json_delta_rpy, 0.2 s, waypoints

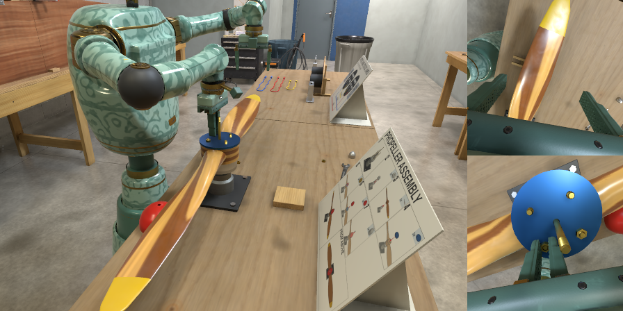R 355 -155 1055, 1 0 -100, -15 -99 0, 12. L 390 259 1169, 0 0 -100, 99 13 0, 110. Base. Camera 637 -1046 1433, -22 87 -44, 97 24 0

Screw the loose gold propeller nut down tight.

{"right": {"position": {"x": -2.0, "y": 0.1, "z": 0.1}, "rotation": {"roll": 0.0, "pitch": 0.0, "yaw": -31.5}, "grip": 0.06}, "left": {"position": {"x": -0.7, "y": 0.0, "z": 0.2}, "rotation": {"roll": -0.5, "pitch": -0.2, "yaw": 0.1}}, "base": {"forward": -0.6, "left": 0.0, "turn_left": 0.0}}
